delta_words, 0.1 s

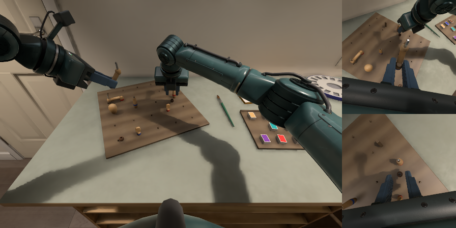R 5 332 513, 2 91 42, 100 0 -5, 28. L -165 205 365, 55 67 51, 68 0 -74, 15. Base. Head 0 41. Camera 396, 0 66 75, 100 0 0

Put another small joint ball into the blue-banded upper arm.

R down 19 away 5 tipaway 0 L left 8 up 3 near 18 ccw 1 close 15 B500500500
